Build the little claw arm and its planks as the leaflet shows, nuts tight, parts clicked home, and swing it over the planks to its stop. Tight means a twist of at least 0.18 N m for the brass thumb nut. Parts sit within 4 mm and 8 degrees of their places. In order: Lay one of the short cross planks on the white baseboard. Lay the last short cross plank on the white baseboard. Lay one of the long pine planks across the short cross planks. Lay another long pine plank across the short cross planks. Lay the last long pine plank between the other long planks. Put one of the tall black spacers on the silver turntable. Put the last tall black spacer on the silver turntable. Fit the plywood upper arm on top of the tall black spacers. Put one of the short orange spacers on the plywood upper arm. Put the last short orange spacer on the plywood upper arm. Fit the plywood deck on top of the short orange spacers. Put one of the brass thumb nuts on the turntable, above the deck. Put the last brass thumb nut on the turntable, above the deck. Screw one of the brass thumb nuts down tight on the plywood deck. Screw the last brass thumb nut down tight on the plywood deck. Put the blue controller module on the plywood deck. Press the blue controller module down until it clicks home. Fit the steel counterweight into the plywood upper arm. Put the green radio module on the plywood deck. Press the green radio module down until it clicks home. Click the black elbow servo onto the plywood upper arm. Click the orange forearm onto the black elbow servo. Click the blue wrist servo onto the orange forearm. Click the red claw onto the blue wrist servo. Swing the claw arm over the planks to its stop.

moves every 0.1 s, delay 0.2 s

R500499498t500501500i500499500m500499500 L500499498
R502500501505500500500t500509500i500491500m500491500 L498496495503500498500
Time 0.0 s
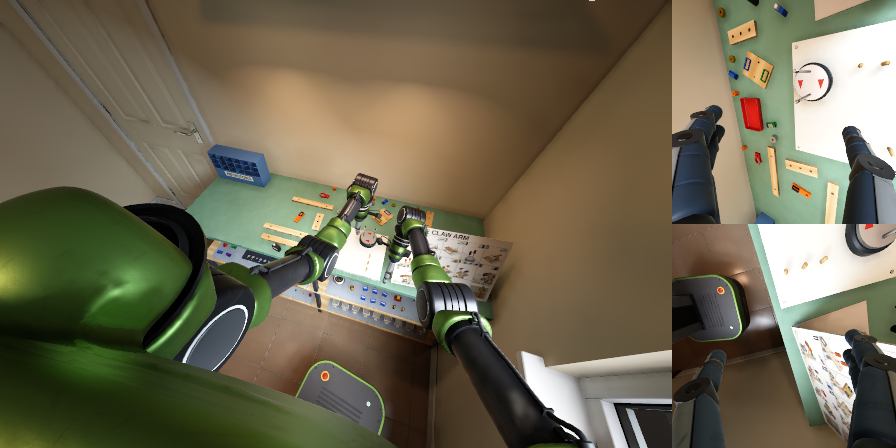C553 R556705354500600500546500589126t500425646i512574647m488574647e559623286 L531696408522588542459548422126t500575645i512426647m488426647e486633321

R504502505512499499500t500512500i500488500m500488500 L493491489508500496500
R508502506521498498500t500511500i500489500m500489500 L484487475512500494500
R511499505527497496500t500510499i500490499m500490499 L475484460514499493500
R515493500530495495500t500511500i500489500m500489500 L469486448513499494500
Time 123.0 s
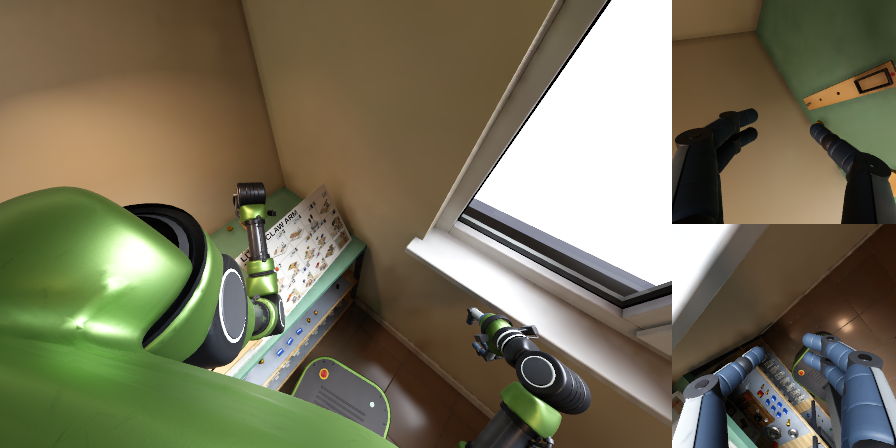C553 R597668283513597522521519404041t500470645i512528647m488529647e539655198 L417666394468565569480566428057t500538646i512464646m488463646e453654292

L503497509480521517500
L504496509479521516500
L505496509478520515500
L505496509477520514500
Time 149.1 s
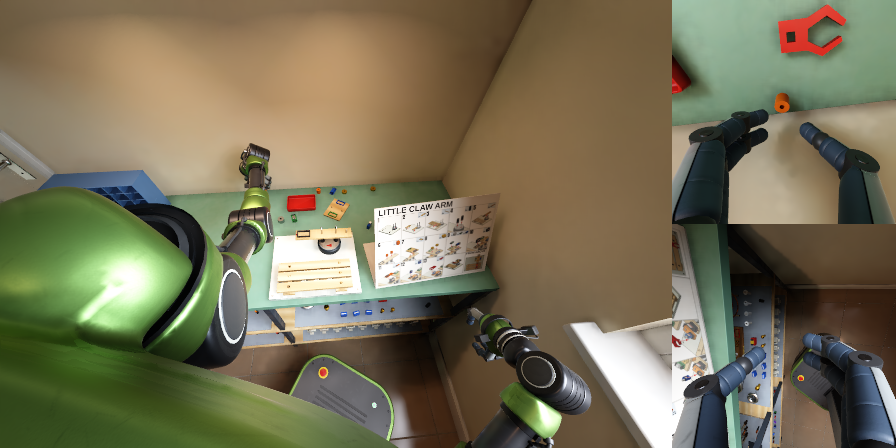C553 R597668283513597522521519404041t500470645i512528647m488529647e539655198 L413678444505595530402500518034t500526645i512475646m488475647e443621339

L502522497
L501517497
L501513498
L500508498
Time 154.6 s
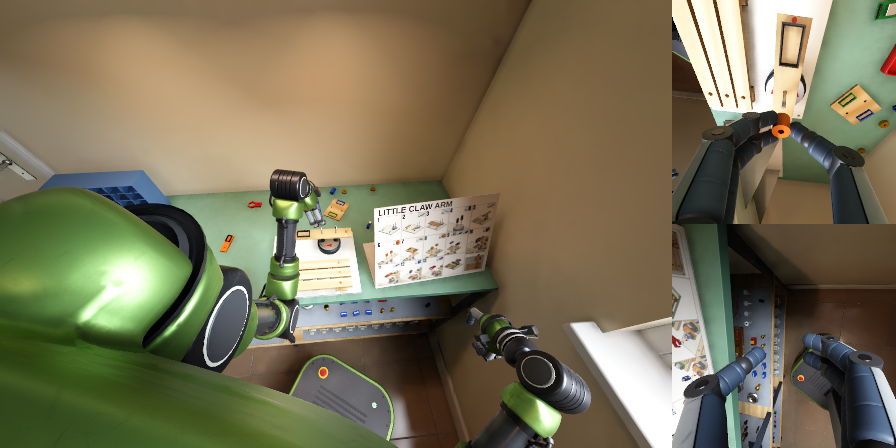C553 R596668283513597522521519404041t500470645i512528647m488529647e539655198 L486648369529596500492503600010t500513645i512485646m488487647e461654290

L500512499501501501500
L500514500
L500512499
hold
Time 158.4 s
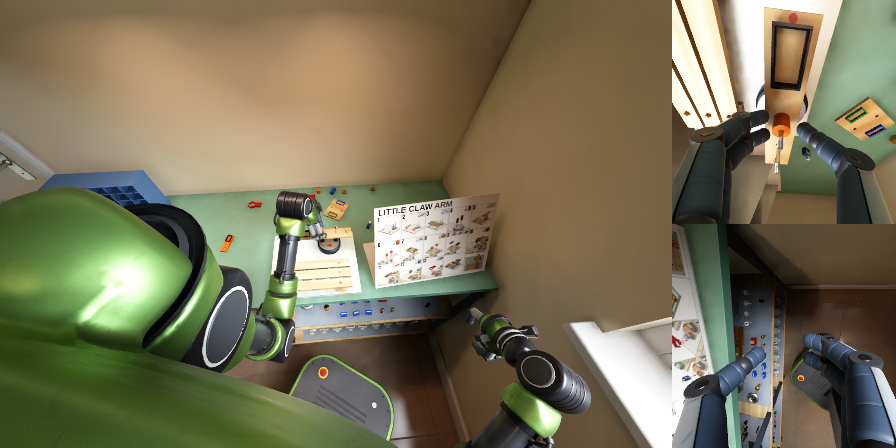C553 R596668283513597522521519404041t500470645i512528647m488529647e539655198 L486664369529596503492500600029t500523646i512475646m488478647e459657278

L499474499509496497500t500503500i500500501m500497500
L499470501514493496500i500499500m500497500
L499471506518490495500
L498473513519489494500
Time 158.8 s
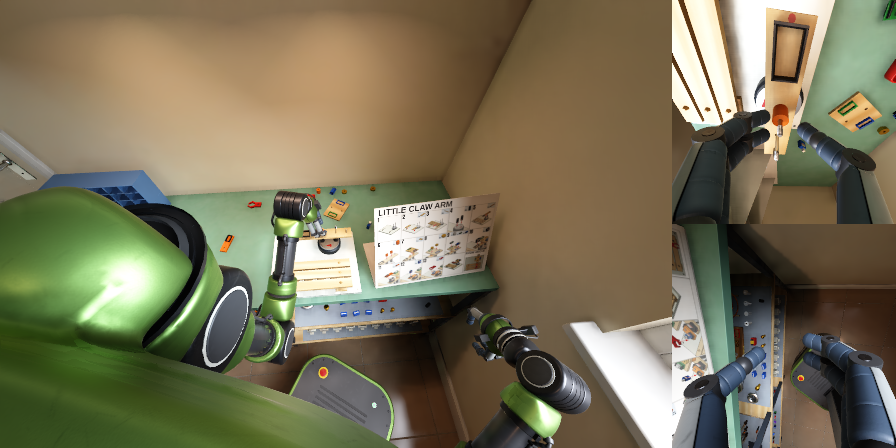C553 R596668283513597522521519404041t500470645i512528647m488529647e539655198 L486658369531594513487491599032t500525646i512476647m488476647e459657276

L497476521519488493500
L497479528519487493500
L496484535519486493500
L496489540519486492500
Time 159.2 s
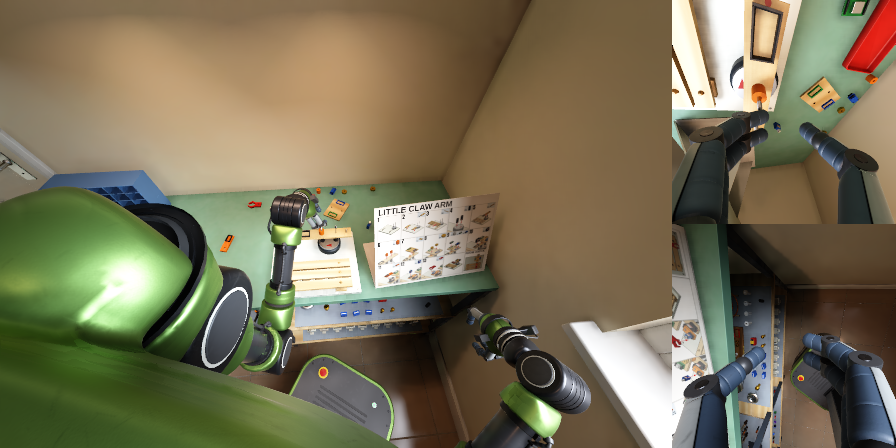C553 R597668284513597522521519404041t500470645i512528647m488529647e539655198 L485649376534586538472471592034t500526646i512475646m488475646e458657271

L495493545518486492500
L494496551516485491500
L494498557514484491500
L493500562512484490500
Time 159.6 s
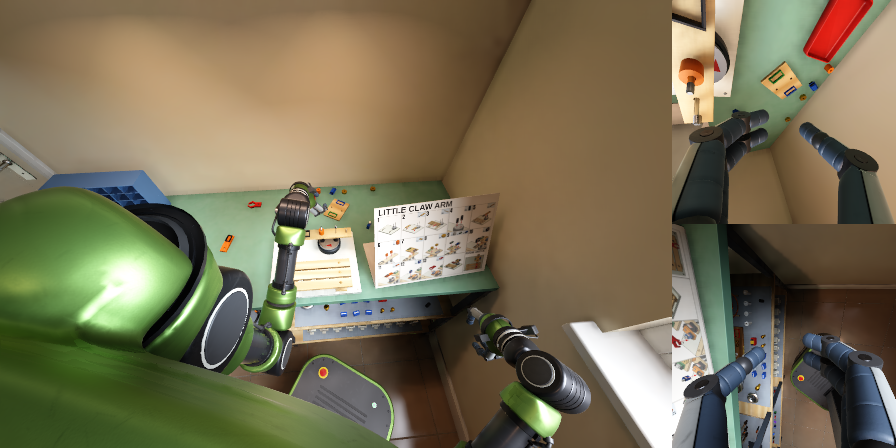C553 R597668284513597522521519404041t500470645i512528647m488529647e539655198 L484646390534575558457458580034t500526646i512475646m488475646e458657272

L493500565508484490500
L493500567503484490500
L493500568498484491500
L493502568493485492500
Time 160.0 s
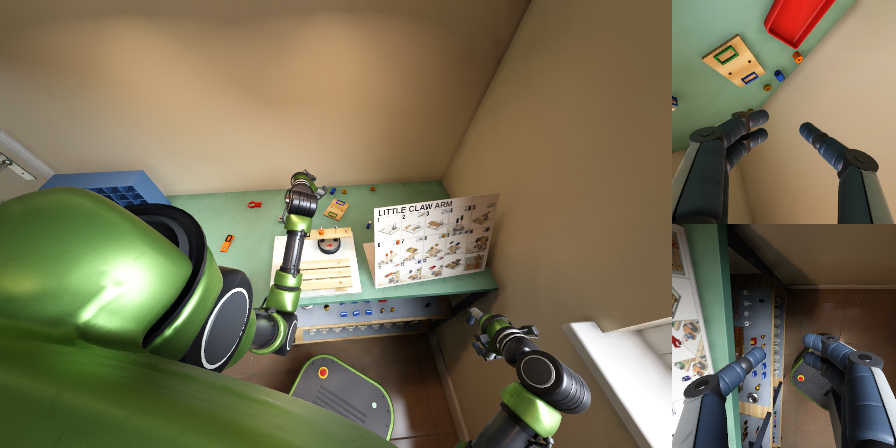C553 R597668283513597522521519404041t500470645i512528647m488529647e539655198 L482646415529562573436456563034t500526646i512475646m488475646e461655286

L493509564488486493500
L494520556484486494500
L495531544481487495500
L496539530480488496500
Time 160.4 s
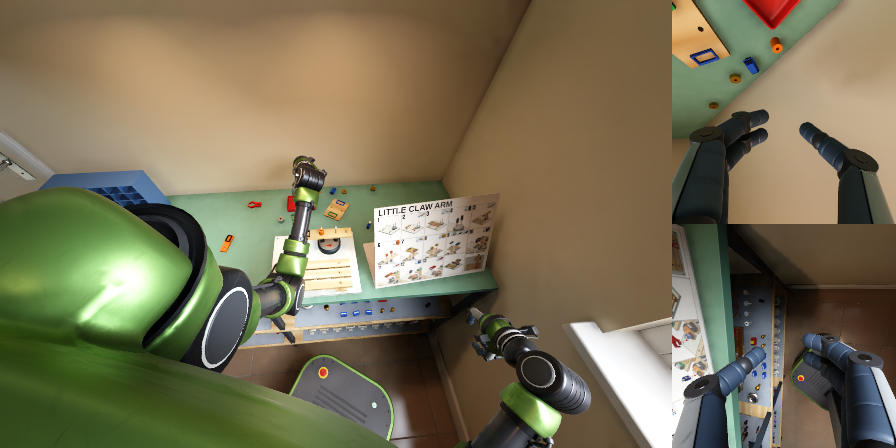C553 R596668283513597522521519404041t500470645i512528647m488529647e539655198 L479649437523568569423469555034t500526646i512475646m488475646e465647309

L497541519479489497500
L498541510478490498500
L500538506478490499500
L501535503477491500500
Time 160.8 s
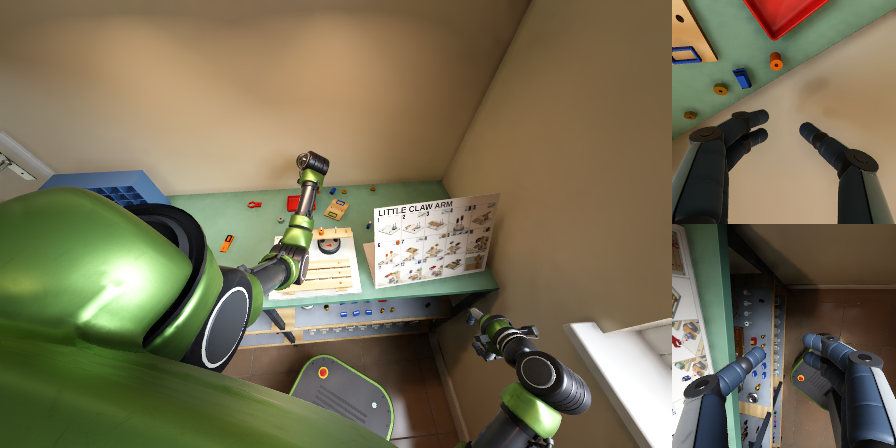C553 R596668283513597522521519404041t500470645i512528647m488529647e539655198 L478664445518582554414486550034t500526646i512475646m488475646e468637323

L501530501479493500500
L500525500483495501500
L499518499489497501500
hold
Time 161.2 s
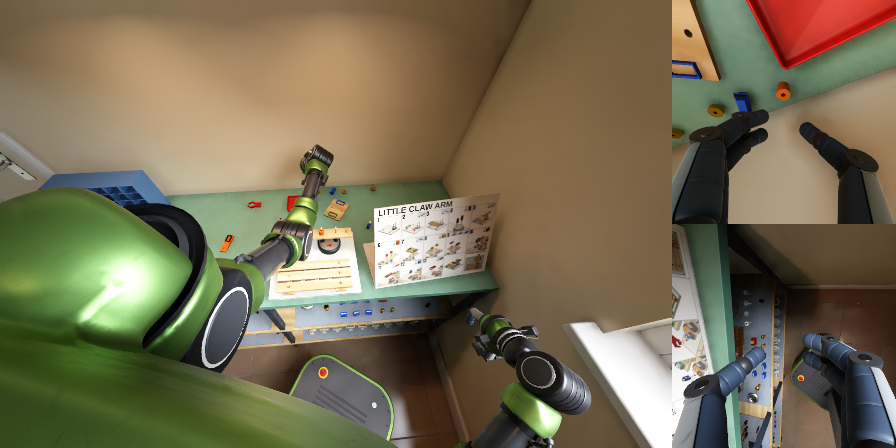C553 R596668283513597522521519404041t500470645i512528647m488529647e539655198 L478676446514593533410498544034t500526646i512475646m488475646e470626335

L500502498
L500499498499500500500
hold
hold
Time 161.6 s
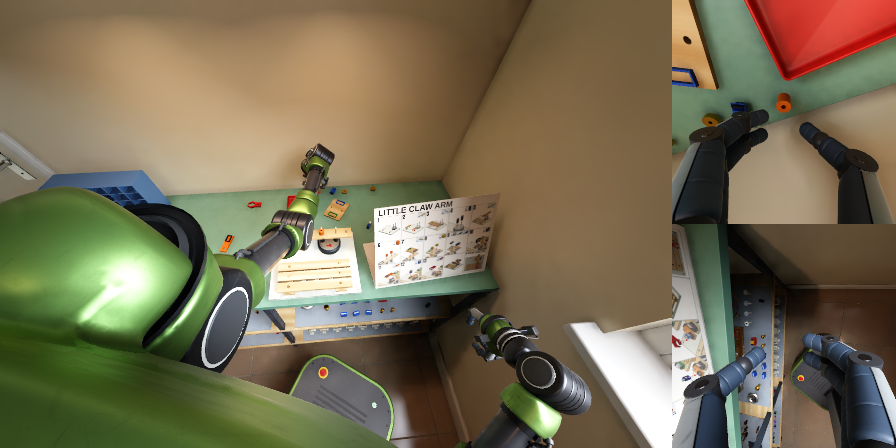C553 R596668283513597522521519404041t500470645i512528647m488529647e539655198 L478678446513595529410500543034t500526646i512475646m488475646e470623337

hold
L500509499
L499518499
L499524498
L499521498
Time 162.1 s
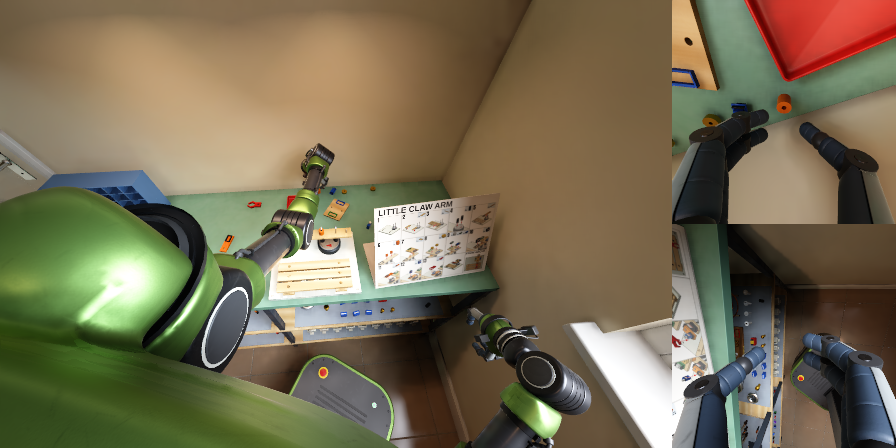C553 R596668283513597522521519404041t500470645i512528647m488529647e539655198 L478680446513595528410500543034t500526646i512475646m488475646e471622338

L500517498
L500512499
L500507499
hold
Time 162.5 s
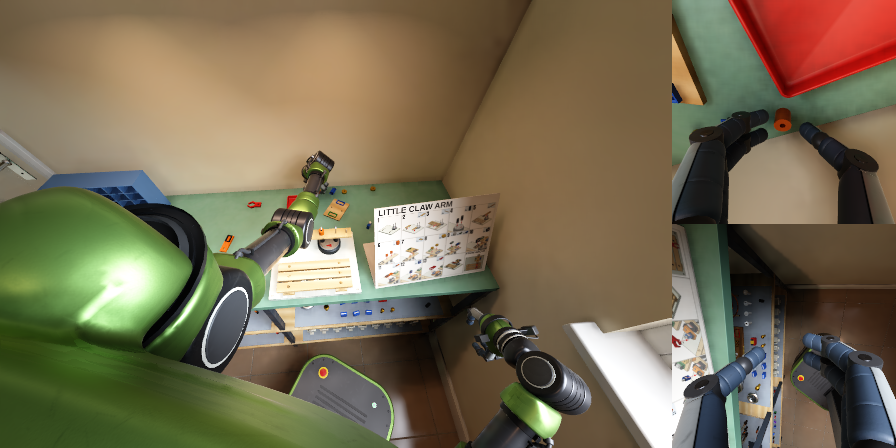C553 R596668283513597522521519404041t500470645i512528647m488529647e539655198 L478687446513595528410500543034t500526646i512475646m488475646e471621338

hold
Lt500495499i500503500m500504500
Lt500494499i500504500m500505500
Lt500494500
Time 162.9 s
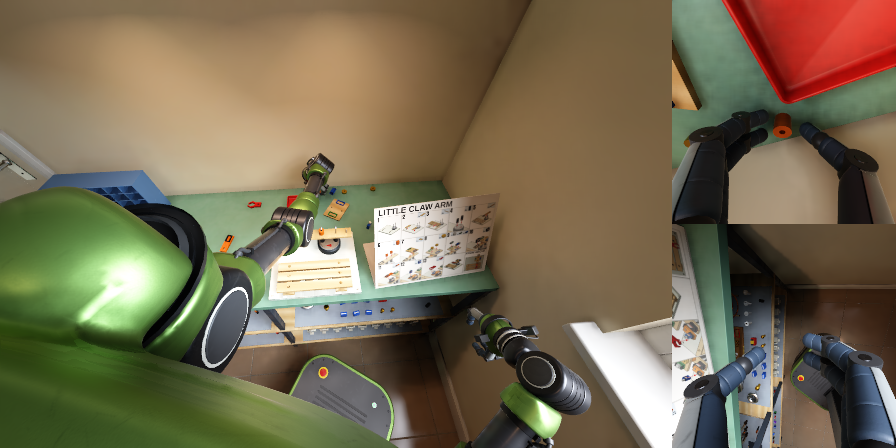C553 R596668283513597522521519404041t500470645i512528647m488529647e539655198 L478689446513595528410500543033t500525646i512475646m488475646e471621339

Lt500496500i500504500m500505500
Lt500496500i500504500m500505500
Lt500495500i500504500m500505500
Lt500495500i500504500m500505500
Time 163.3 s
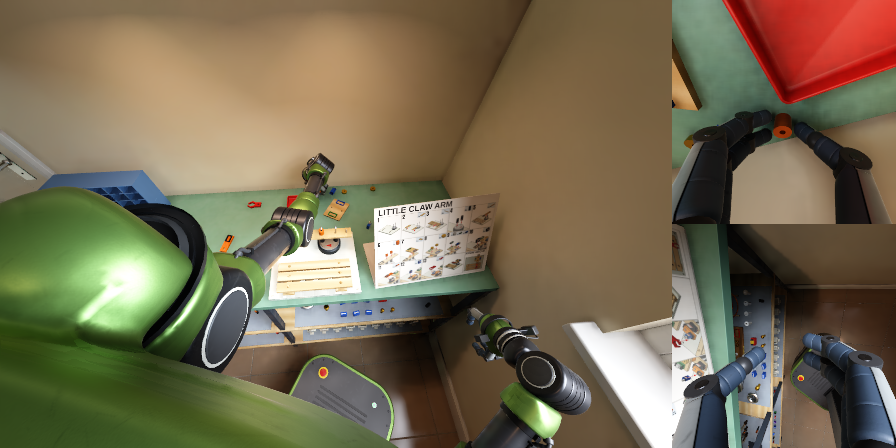C553 R596668283513597522521519404041t500470645i512528647m488529647e539655198 L478689446513595528410500543021t500519645i512479646m488481647e471621339

Lt500496500i500504500m500505500
Lt500495500i500504500m500505500
Lt500501500i500504501m500500499
Lt500501500i500504501
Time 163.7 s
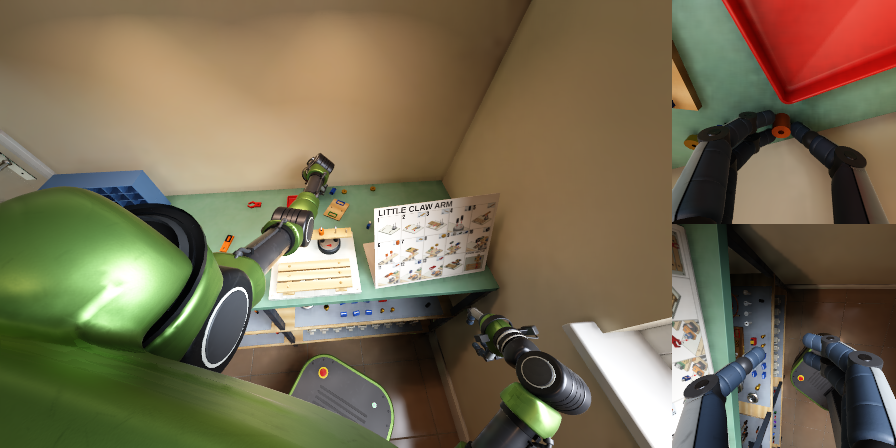C553 R596668283513597522521519404041t500470645i512528647m488529647e539655198 L478689446513595528410500543014t500515646i512482646m488485647e471621339

Lt500498499i500499500m500503499
Lt500493498i500501499m500505499
Lt500492497i500502498m500506499
Li500503499
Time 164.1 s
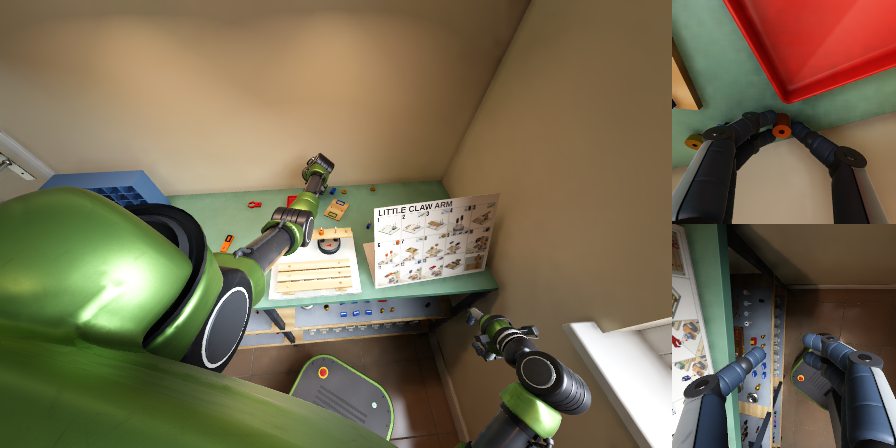C553 R596668283513597522521519404041t500470645i512528647m488529647e539655198 L478689446513595528410500543013t500515646i512484646m488485647e471621339

Lt500494498i500504499
Lm500506498
Lt500495499
hold
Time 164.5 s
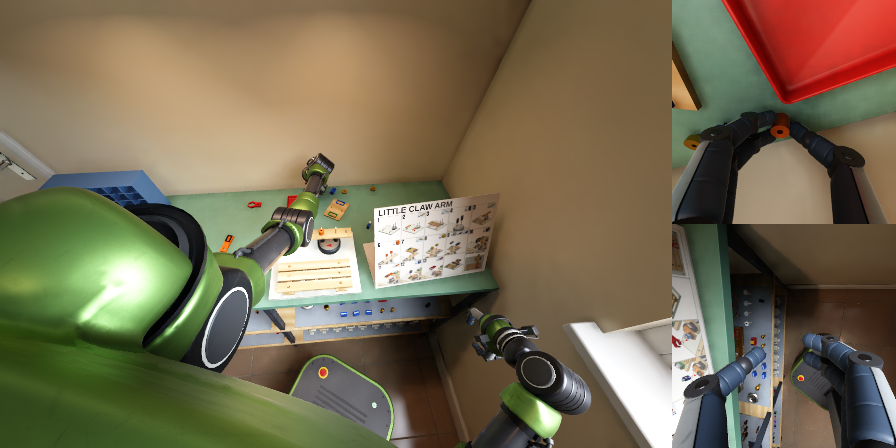C553 R596668283513597522521519404041t500470645i512528647m488529647e539655198 L478689446513595528410500543011t500513645i512484646m488485647e471621339

hold
L501487492500502500500
L504475483499506501500
L508466469499512501500
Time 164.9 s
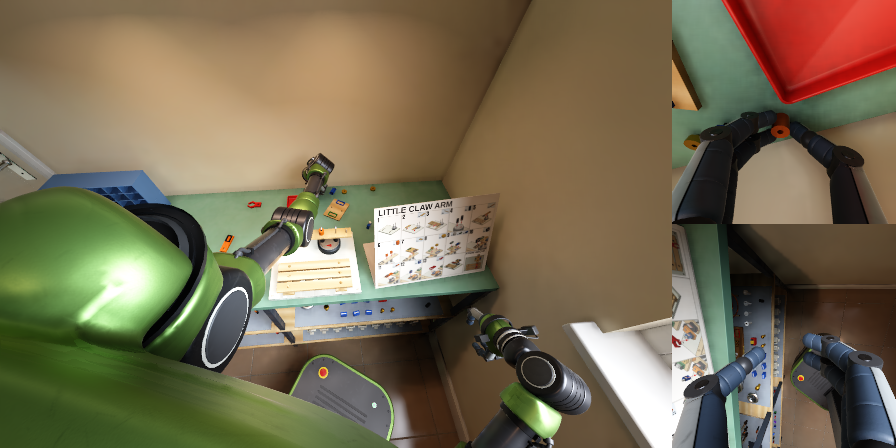C553 R596668283513597522521519404041t500470645i512528647m488529647e539655198 L478688445513595528410500543011t500513646i512484646m488485647e470622338

L512464457498518502500
L514466448498521502500
L516468444497523501500
L516471443497523501500
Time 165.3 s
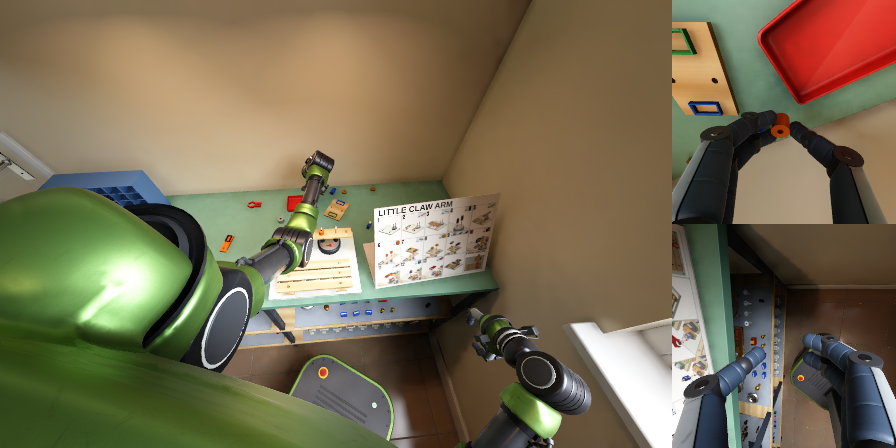C553 R596668283513597522521519404041t500470645i512528647m488529647e539655198 L481677433516596524419499558011t500513646i512484646m488486647e469635325

L515472443497523500500
L515472443498523500500
L515472443498523500500
L516472443498523499500
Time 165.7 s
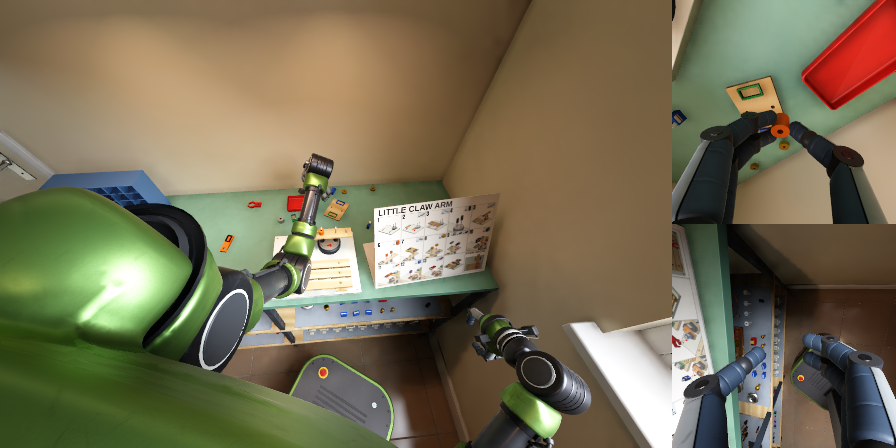C553 R596668283513597522521519404041t500470645i512528647m488529647e539655198 L486667414520597516437500578011t500513646i512484646m488486647e468644312

L516472443498523499500
L516472443499523498500
L516472443499523498500
L515473443499523498500
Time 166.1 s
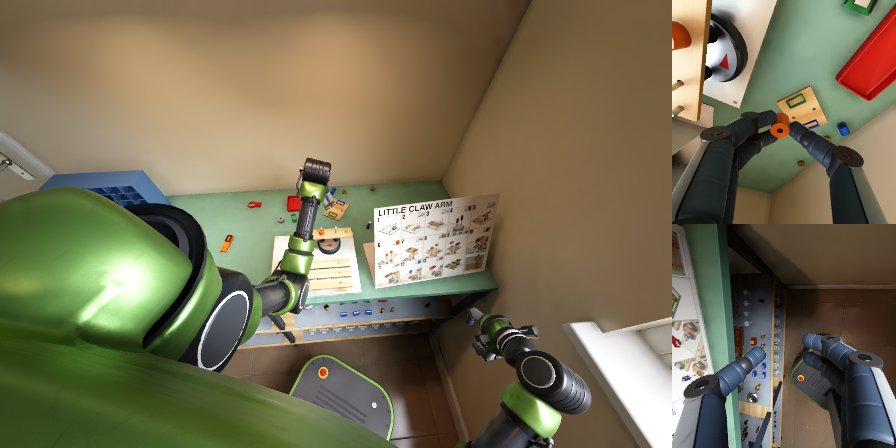C553 R596668283513597522521519404041t500470645i512528647m488529647e539655198 L492658394524597509460501592010t500513646i512484646m488487646e467650302

L515475445499522497500i500505498m500503499
L513482452499519497500
L511490462499514498500
L506496477499508499500
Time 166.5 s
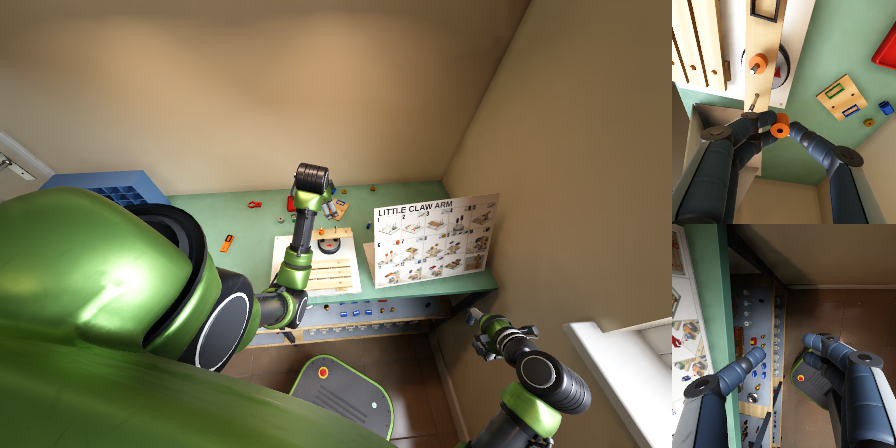C553 R596668283513597522521519404041t500470645i512528647m488529647e539655198 L497649376528596503484502599010t500513646i512484646m488487646e466652295

L503498489499504499500
Lt500497499i500503499m500502500
hold
hold
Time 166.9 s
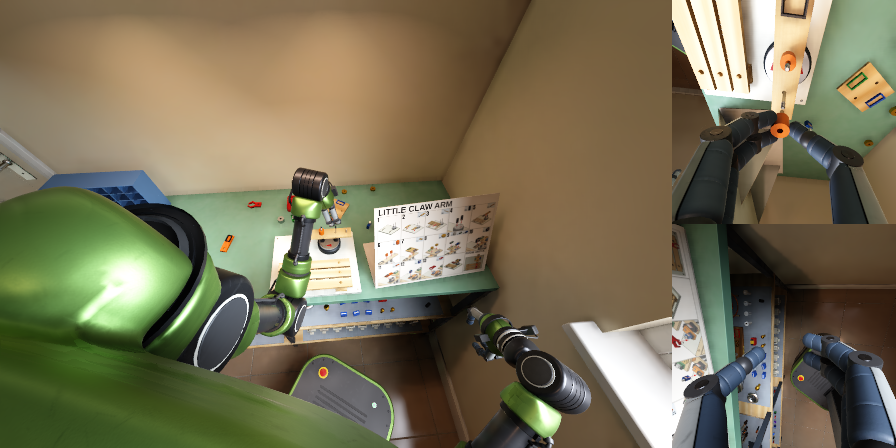C553 R596668283513597522521519404041t500470645i512528647m488529647e539655198 L499648370529596500492503600010t500513646i512484646m488487647e465653292

L501501500501500506500
L502504500502500511500
L503506500502501511500
L502507500
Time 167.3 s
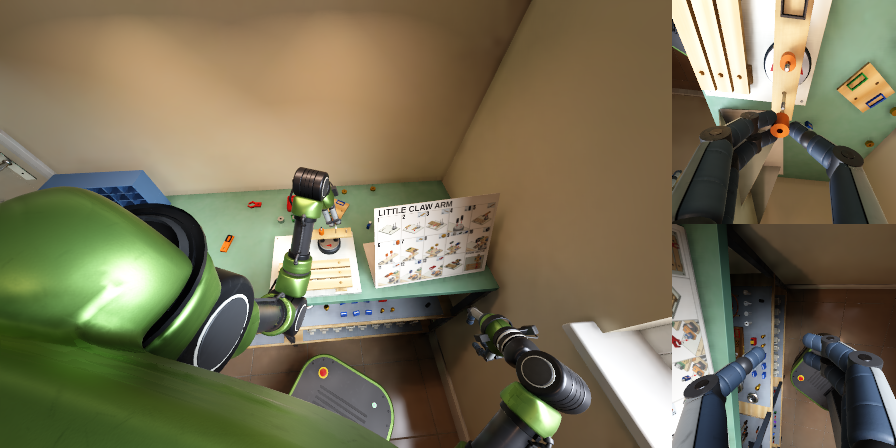C553 R596668283513597522521519404041t500470645i512528647m488529647e539655198 L499649370524597500492502600010t500513646i512484646m488487647e467653293

L501507499
L499507499
L499506499
L499506499
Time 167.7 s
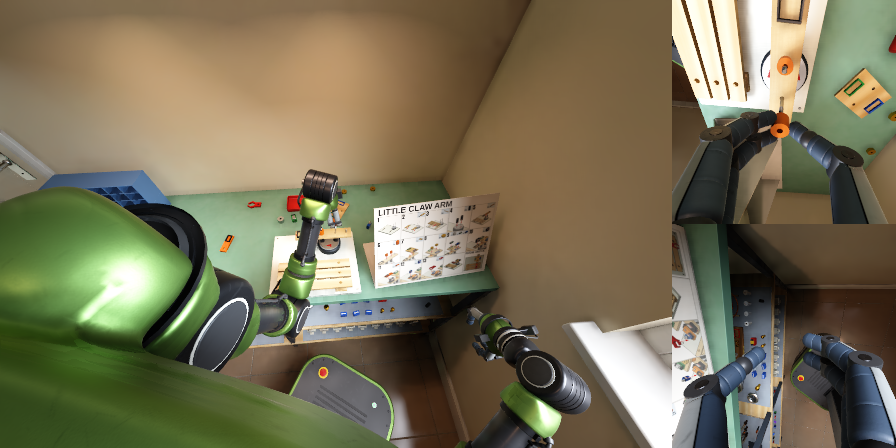C553 R596668283513597522521519404041t500470645i512528647m488529647e539655198 L499652370519598501492501600010t500513646i512484646m488487647e467653291

hold
L500502499
hold
hold
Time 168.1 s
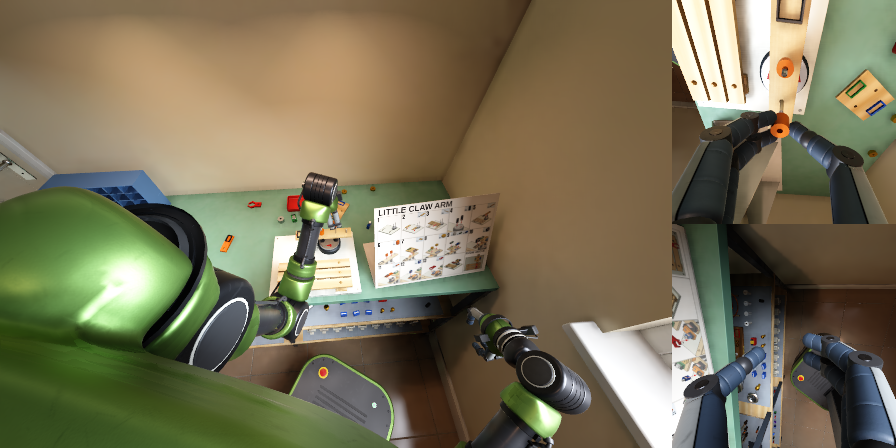C553 R596668283513597522521519404041t500470645i512528647m488529647e539655198 L499653370519598501492501600010t500513646i512484646m488487647e467654290

L500500499
L499502499500499500500
L499504499
L499505499
L500505499
L500504499
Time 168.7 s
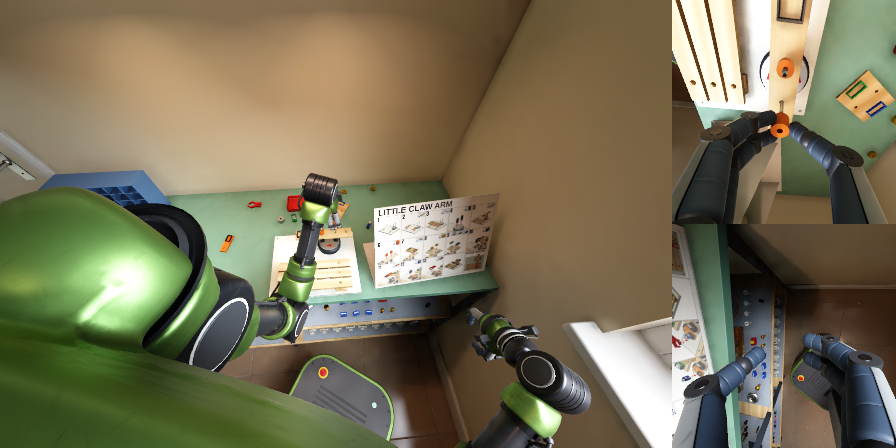C553 R596668283513597522521519404041t500470645i512528647m488529647e539655198 L499654370519598501491501600010t500513646i512484646m488487647e466654290

L500503499
hold
hold
hold
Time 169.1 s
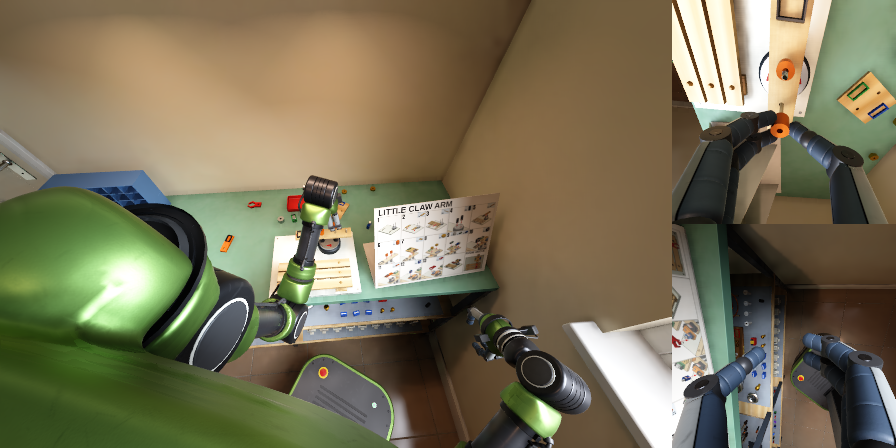C553 R596668283513597522521519404041t500470645i512528647m488529647e539655198 L499656370519598501491501600010t500513646i512484646m488487647e466654289

L500514499
L500526499
L499527499
L499517499501500499500
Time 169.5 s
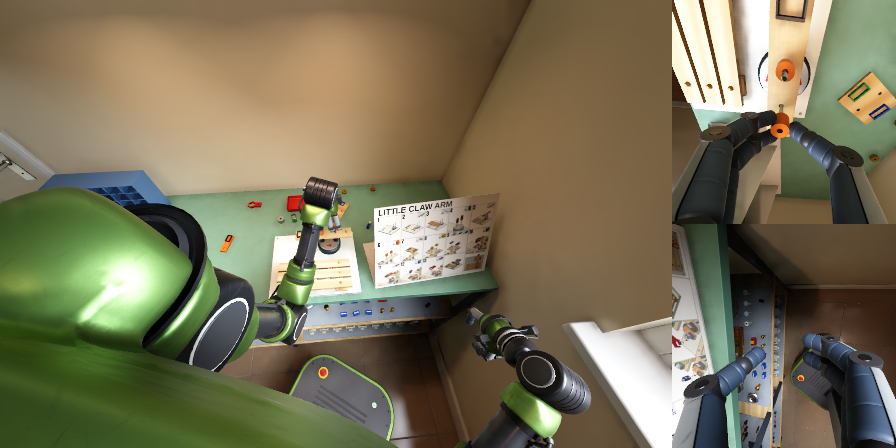C553 R596668283513597522521519404041t500470645i512528647m488529647e539655198 L499660370519598501491501600010t500513646i512484646m488487647e465655287

hold
hold
hold
Lt500498499i500503499m500502499
